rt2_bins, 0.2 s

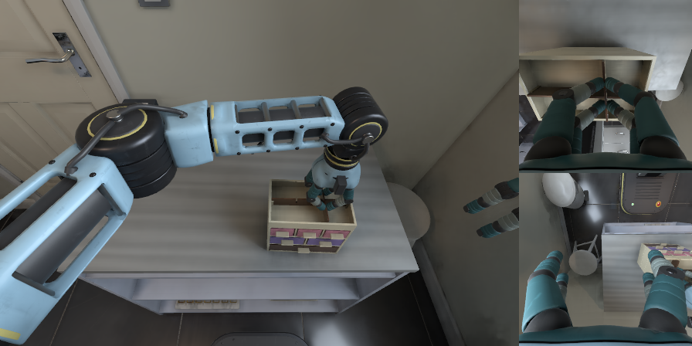R 285 -380 318, 0 0 -100, 0 100 0, 112, tips 19 -66 131, 19 66 131, -19 66 131, -19 -66 131. L 405 -143 176, 0 0 -100, -5 -100 0, 0, tips 19 5 130, 19 -8 131, -19 -6 130, -19 8 130. Base. Head 0 53. Camera 127 -4 633, 60 0 -80, 0 -100 0

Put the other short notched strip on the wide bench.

0 128 128 128 128 128 128 0 128 128 128 128 128 128 128 128 128 128 128 128 128 128 132 128 128 128 254 128 128 128 128 128 128 128 128 128 128 128 128 128 128 128 128 128
